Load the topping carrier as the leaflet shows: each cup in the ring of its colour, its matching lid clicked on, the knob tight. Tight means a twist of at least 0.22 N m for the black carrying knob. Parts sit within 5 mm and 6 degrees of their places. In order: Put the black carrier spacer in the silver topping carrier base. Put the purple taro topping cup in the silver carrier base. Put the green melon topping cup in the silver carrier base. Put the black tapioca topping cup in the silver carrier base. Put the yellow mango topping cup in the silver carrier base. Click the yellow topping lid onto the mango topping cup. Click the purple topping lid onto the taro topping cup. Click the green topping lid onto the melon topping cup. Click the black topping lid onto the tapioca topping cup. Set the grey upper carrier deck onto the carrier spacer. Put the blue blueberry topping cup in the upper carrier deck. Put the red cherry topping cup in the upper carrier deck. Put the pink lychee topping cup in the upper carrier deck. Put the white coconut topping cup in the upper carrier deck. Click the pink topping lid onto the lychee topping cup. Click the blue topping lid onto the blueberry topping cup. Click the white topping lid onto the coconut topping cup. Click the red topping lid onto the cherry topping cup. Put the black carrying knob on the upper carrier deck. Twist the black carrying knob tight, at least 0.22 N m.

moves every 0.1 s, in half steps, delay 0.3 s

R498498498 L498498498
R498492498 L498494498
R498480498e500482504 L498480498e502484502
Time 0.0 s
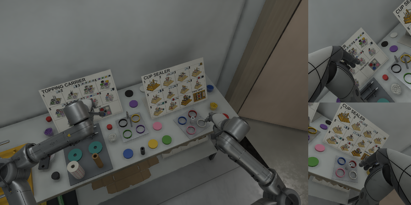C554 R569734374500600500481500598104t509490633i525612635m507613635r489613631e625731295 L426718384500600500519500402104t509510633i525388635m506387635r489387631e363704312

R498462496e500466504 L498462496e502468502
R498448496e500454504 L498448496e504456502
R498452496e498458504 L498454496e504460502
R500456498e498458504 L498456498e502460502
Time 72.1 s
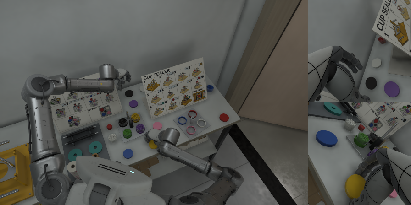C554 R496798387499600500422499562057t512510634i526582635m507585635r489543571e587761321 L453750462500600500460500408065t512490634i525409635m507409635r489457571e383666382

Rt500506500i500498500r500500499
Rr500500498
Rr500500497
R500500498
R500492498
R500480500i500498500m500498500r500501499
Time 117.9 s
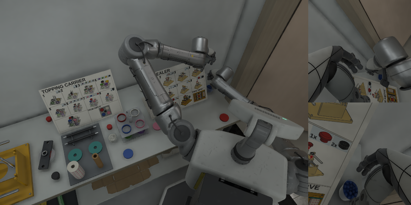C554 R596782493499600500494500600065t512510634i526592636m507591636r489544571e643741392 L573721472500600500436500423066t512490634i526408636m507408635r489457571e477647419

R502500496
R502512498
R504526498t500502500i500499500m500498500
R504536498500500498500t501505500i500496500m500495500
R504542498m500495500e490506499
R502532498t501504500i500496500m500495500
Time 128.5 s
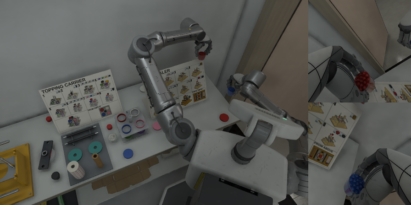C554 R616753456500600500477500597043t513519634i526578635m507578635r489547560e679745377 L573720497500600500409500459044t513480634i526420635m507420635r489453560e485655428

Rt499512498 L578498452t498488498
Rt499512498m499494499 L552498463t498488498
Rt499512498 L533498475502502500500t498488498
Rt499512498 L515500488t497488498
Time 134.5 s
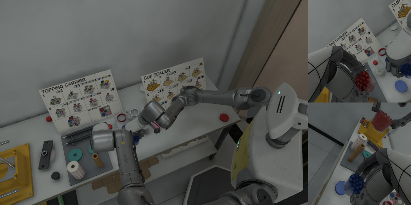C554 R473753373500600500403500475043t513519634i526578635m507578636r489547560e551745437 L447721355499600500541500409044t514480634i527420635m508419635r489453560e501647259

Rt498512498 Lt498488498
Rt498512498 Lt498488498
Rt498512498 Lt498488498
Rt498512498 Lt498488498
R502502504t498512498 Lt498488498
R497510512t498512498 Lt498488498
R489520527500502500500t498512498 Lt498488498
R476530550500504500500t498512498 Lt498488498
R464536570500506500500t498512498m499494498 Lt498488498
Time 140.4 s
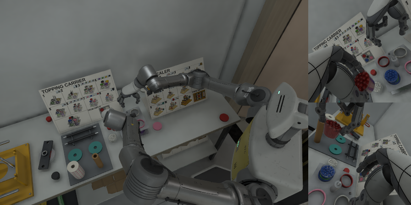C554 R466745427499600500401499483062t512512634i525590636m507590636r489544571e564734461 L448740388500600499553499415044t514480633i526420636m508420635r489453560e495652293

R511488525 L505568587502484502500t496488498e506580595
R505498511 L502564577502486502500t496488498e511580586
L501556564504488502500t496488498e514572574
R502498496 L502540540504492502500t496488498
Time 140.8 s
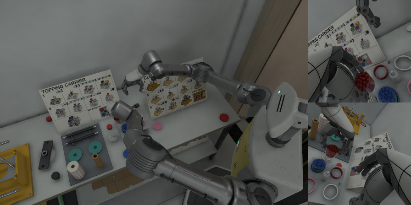C554 R470736439499600500402499483062t512512634i525590636m507590636r489544571e569728467 L449754407500600499563499422044t514480633i526421636m508420635r489453560e495663313

L502526520502494502500t496488498
L501512506t496488498
Lt496488498
Lt496489498
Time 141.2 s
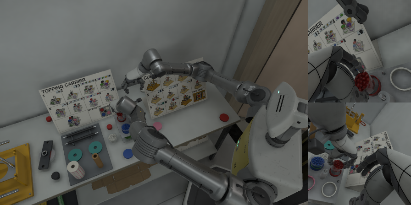C554 R471736441500600499401500483062t512512634i525590636m507590636r489544571e569728468 L449766421500600499569499428044t514480633i526421636m508420635r489453560e497676328

Lt496489498
Lt496489498i500505499
Lt496489498
L500496496t496489498
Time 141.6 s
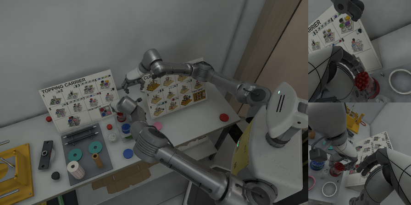C554 R471736441500600500401500483062t512512634i525590636m507590636r489544571e569728468 L449768423499600499570500429044t514480633i526421636m508420635r489453560e498678329

R500498496 L501496494t496489499m499505499
L501496492t496489499
Lt496488498
Lt496488498
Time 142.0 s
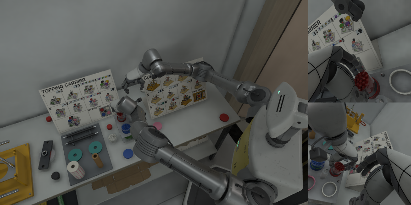C554 R471736441500600500401500483062t512512634i525590636m507590636r489544571e570728468 L449768422499600499570500429044t514480633i527421635m508420635r489453560e498678329

Lt496488498
L502500496t496489498
L504506496t496489498
L504512496t496489498
L504516496t496489498
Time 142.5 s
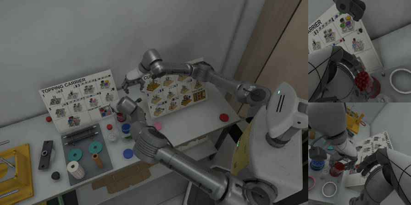C554 R471736441500600500401500483062t512512634i525590636m507590636r489544571e569728468 L449768422499600499570500429044t514480634i527421635m507420635r489453560e497678329

L504520496t496489498
L504520496t496489498
L502518496t496489498
Lt496489498
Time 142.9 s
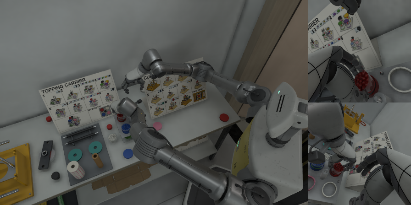C554 R471736441500600500401500483062t512512634i525590636m507590636r489544571e569728468 L449771422499600499570500429044t514480634i527421635m507420635r489453560e497680329

Lt496489498
Lt496489498
Lt496489498
R502496498t500498500i500502500m499501500 Lt497492499i499504500m500504499
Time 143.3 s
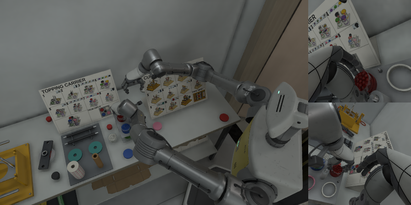C554 R471736441500600500401500483062t512512634i525590636m507590636r489544571e569728468 L449774422499600499570500429044t514480634i527421635m507420635r489453560e497683329

R510492505 Lt499497500i500501500m500501500
R518486518 L504496496t500501500i500499500m500499500
R534476538500498500500 L504494496
R550466558500496500500 L502494498t500501500i500499500m500499500
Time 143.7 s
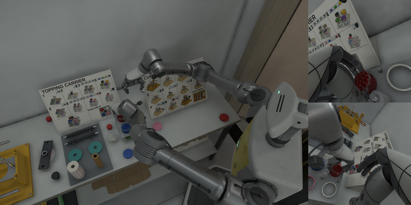C554 R471736441500600500401500483063t512511634i525591636m507591636r489544571e569728468 L449774422499600499570500429044t514480634i526420636m507420635r489453560e497683329

R565462571500494500500 Lt500501500i500499500m500499500
R568466578 L502496496t500503500i500497500m500497500
R564474573500496498500 L502492496t499507500i500493500m500494500r500501503
R557480567500496498500 L500484496t499507500i499492500m500493500r500501505
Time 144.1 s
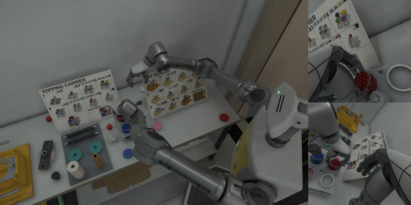C554 R479731451500600500402500481065t512510634i525592636m506591636r489544571e576726472 L449774422499600499570500428047t513482634i527419636m507418636r489453560e497683329

R553486564500496498500 L501472494t499504500r500501506
R553492564500496500500 L497460488r500501506e504472496
R554498562500496500500 L487452468500498500500r500501505
R554504560500496498500 L478454445500496500500t500501500i500499500m500499500r500502504
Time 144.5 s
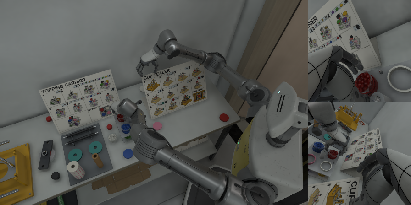C554 R492726466500600500402500478065t512510634i525592636m506591636r489544571e589722480 L449772422499600500570500429061t512488634i526411636m507412636r489454564e497682329

R552510560500496498500 L466474422500494500500t500502500i500498500m500498500
R552516558500496498500 L458502407500494498500r500501502e477494439
R554522556500496500500 L458534409500494498500e474520447
R556528556500496500500 L464558424500494500500e477540457
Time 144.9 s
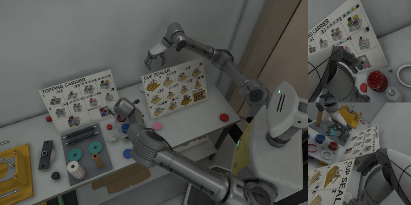C554 R503726480500600500403500475065t512510634i525592636m506591636r489544571e600721484 L446763415499600500571501430063t512489634i526410636m507410635r489456570e496674324

R560536559500494498500 L480570447500494500500e481556476
R564544557500494498500 L490570467500494500500e487558491
R568550556500494500500 L498554484e492550499
R573558554500494500500 L501534494e497536508
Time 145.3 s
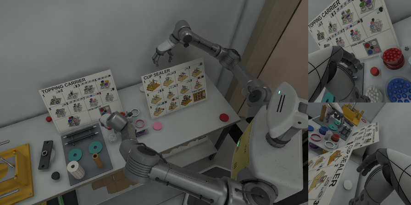C554 R514732493500600499404499472065t512510634i525592636m506591636r489544571e612722486 L437771398499600500574500433066t512490634i526408636m507408635r489457571e490676311

R573564552502494498500 L502514498
R571568552502494498500 L502504498
R569570550500494498500
R569572550500494498500
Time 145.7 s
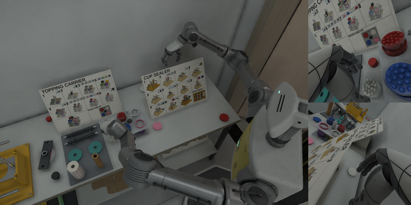C554 R529744505499600499406499467065t512510634i525592636m506591636r489544571e625725486 L436782395500600499576500435066t512490634i526408636m507408635r489457571e488685309

R564570543500494498500 L502498496
R557566534
R548564525502498500500
R542564521502498500500
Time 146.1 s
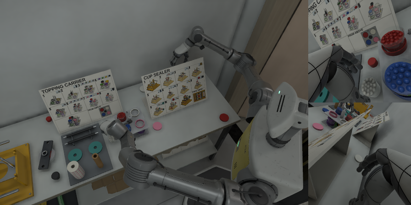C554 R543759516500600499407500463065t512510634i525592636m506591636r489544571e636729484 L436782395499600500576500435066t512490634i526408636m507408635r489457571e488686309

R538564520
R534558520500498498500
R525542513
R515526506
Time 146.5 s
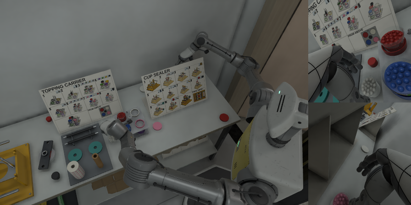C554 R553774522499600500408499461065t512510634i525592636m506591636r489544571e642734481 L436782395499600500576500435066t512490634i526408636m507408635r489457571e488686309

R508510501
hold
hold
hold
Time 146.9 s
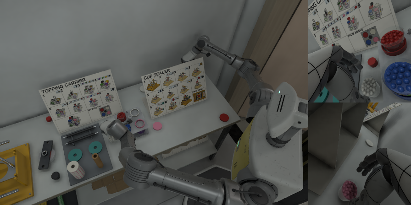C554 R557782525500600499408500460065t512510634i525592636m506591636r489544571e643738480 L436782395499600500576500435066t512490634i526408636m507408635r489457571e488686309

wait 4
R498510496
R498524496t500502500i500499500m500498500
R500534496t501505500i500495500m500494500
R502536496
R502530496t501505500i500495500m500494499
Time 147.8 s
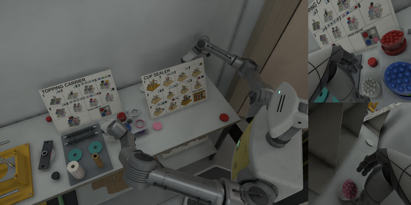C554 R557783525500600500408500460065t512510634i525592636m506591636r489544571e643738480 L436782395499600500576500435066t512490634i526408636m507408635r489457571e488686309

R502520498t500499500i500495500m500494499
Ri500495500m500494500
R500500498t500498500i500495500
Ri500495500m500495500
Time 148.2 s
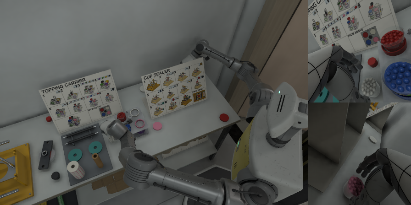C554 R557791525500600499408500460055t513515634i525587636m506585636r489544571e642742478 L436782395499600500576500435066t512490634i526408636m507408635r489457571e488686309

Ri500495500m500495500
Ri500494500m500494500
Ri500494500m501500500
Ri500494500
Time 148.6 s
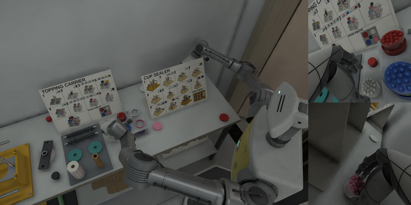C554 R557792525500600500408500460050t512513634i525581636m506579636r489544571e642742478 L436782395499600500576500435066t512490634i526408636m507408635r489457571e488686309

Rt500502500i500499500m500498499
Rt501508500i500498499m500495499
Rt501512499i500496498m500493498r500500497
Rt501515498i499494498m500494498
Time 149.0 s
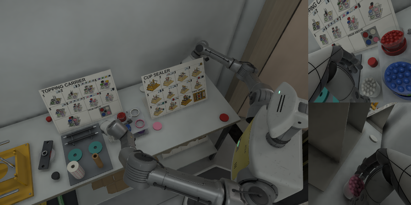C554 R557792525500600500408500460048t512512634i526575636m507577636r489544571e642742478 L436782395499600500576500435066t512490634i526408636m507408635r489457571e488686309

Rt501514499r500500497
Rt501513499i499493499m499493498r500500497
Rt501513499r500500497
Rt501513499r500500497 L500510496
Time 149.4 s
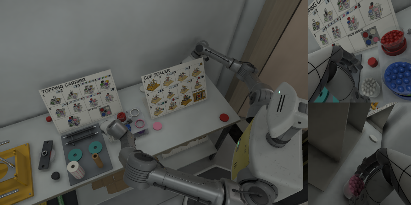C554 R557792525500600500408500460045t513514634i526575635m507575635r489544569e642742478 L436782395499600500576500435066t512490634i526408636m507408635r489457571e488686309

Rt501513499r500500497 L500524496t500498500m500502500
Rt501513499r500501497 L502538496t501495500i500504500m500505500
Rt501513499r500501497 L502540496
Rt500513499 L502532496t501495500i500504500m500505500
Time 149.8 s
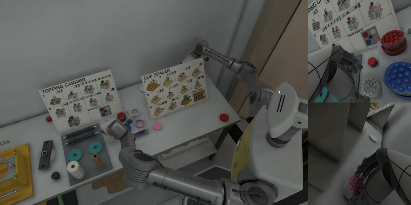C554 R557792525500600500408500460044t513514634i526574635m507575635r490544565e642742478 L436783395499600500576500435066t512490634i526408636m507408635r489457571e488686309

Rt500513499r500501498 L502520496t501496500i500505500m500505500
Rt500513499i499494499 L500510496t501496500i500505500m500505500
Rt500513499r499501499 Lt501496500i500505500m500505500
Rt500513499r499501499 Lt501496500i500506500m500505500
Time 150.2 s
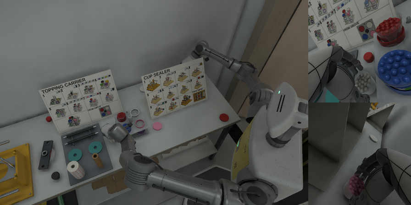C554 R557792525500600500408500460044t513514634i526574635m507575635r489545562e642742478 L436790395500600499576500435057t513485634i526412636m507413636r489457571e488693309

Rt500513499 Li500506500m500501500
Rt500513498 Lt500501500i500506500
Rt500513498 Lt500498499i500502499m500502499
Rt500513498 Lt501492499i499503499m500505499r500500498
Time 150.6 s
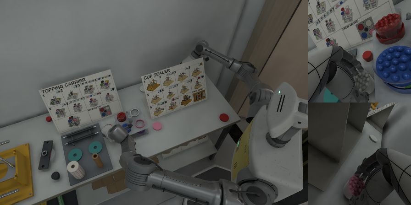C554 R557792525500600500408500460044t513514634i526574636m506575635r489546560e642742478 L436792395499600500576500435048t513482634i526418636m507418636r489457571e488695309

Rt500513499 Lt501486498i499504499m500506498r500500497
Rt500513499 Lt501487499r500500497
R502492498t500513499 L502492498t501488498i499506499m500506498r500500497
R502484496t500513499 L502484498t501489499r500500497
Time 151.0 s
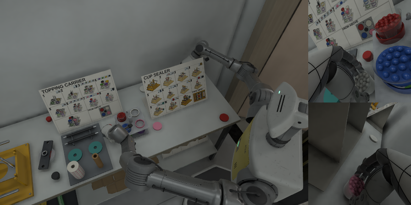C554 R557792525500600500408500460044t513514634i526574636m506575635r489546560e642742478 L436792395499600500576500435046t513482634i526420635m507420635r489457571e488695309

R502474496t500513499 L502470496t501489499r500500497
R500462498t500513499m500493498 L502454496t501489499r500500497e503462506
R492440495t500513499 L504430496t501488498r500499497e506440503
R485422490t499513499 L509406493500498500500t501488498m500506499r500499497e508420499
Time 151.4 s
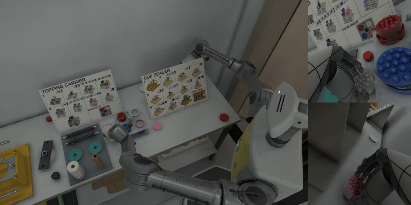C554 R557791525500600500408500460044t513514634i526574636m506575635r488546560e642742478 L436791395499600500576500435044t514480634i526420635m507420635r489456567e488694309

R476410483500502500500t499513499 L526396481500494500500t500488498r500499497e508412481
R468406478t499513499 L546402467500490500500t500489498e508416465
R461404472500502500500t499513499 L557430456500490498500t500489498r500499498
R455402467t499513498 L560458452498492498500t500489498
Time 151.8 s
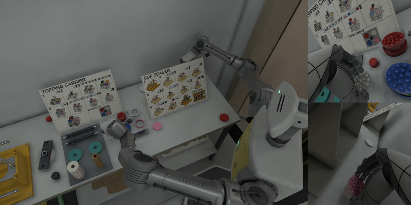C554 R555780524500600500408500460044t513514634i526574636m507575635r488546560e642737480 L436777395499600500576501435044t513480634i525420635m507420635r489456563e488682307

R452400464500502500500t499513498 L549488461498494498500t500488498r500498499
R450400464500504502500t499513498 L533504475498496498500t500488498
R448404460t499513499 L518508486t500489498
R449406454500504500500t499513499 Lt500489498i500506499
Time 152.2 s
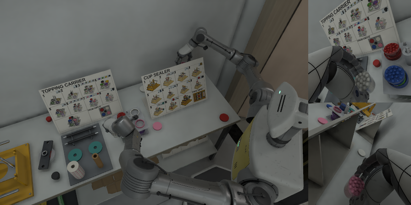C554 R547760519501600500408501462044t513514634i525574636m507575635r488546560e639730484 L447762387499600500580501440044t513481634i525420635m507420635r489455561e489668296

R448410446t499513499 Lt500489498
R448416440500504502500t499513499 Lt500489498
R452428440t499513499 Lt500489498
R460440441t499513499 Lt500489498
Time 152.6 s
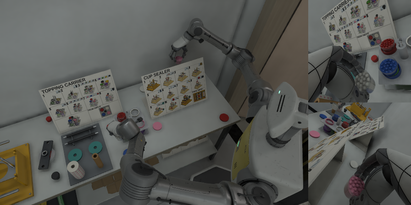C554 R536740511501600500407501464044t513514634i525574636m507575635r488546560e631722487 L451763384499600499581500442044t514481634i526420635m507420635r489453560e489668293

R462452442500502502500t499513499 Lt500489498
R462462440498504500500t499513498 Lt500489499
R463472434t499513498 Lt500489499
R464480428500502502500t499513498 Lt500489499
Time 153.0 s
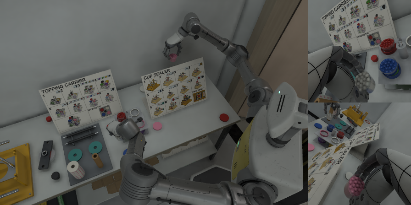C554 R526725499500600500406500466044t513514634i526574636m507575635r488546560e622716488 L451763384500600499581500442044t514481634i526420635m507420635r489453560e489667293

R466490424500502502500t498513499 Lt500488498
R468498422500502502500t498513499 Lt500488498
R470506422500502502500t498513499 Lt500488498
R472514423t498513499 Lt500488498
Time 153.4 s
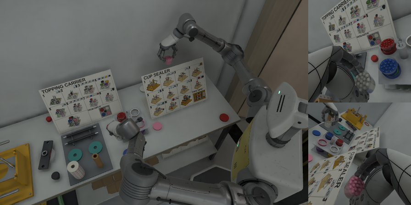C554 R517720486501600500405501468044t513514634i526574636m507575635r488546560e614715488 L451763384500600499581500442044t513481634i526421635m507420635r489453560e489667293

R467524416500502500500t498513499 Lt500489498
R463532411t498513498 Lt500489498
R460542409500502500500t498513498 Lt500489498
R460548409498502502500t498513498 Lt500488498
